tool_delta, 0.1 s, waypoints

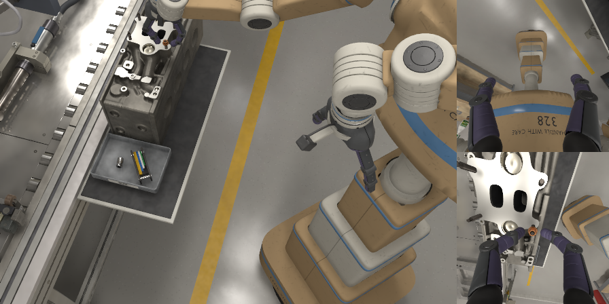R -150 998 865, -5 100 1, 99 5 -14, 26, tips 0 -22 146, 0 21 146. L 209 700 372, 16 98 9, -50 0 86, 126, tips 0 75 146, 0 -74 147. Camera 2117, 2 88 47, 100 -2 0

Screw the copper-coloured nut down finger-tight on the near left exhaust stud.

R500500500500500389501t500500500i500500500 L500500500500499500500
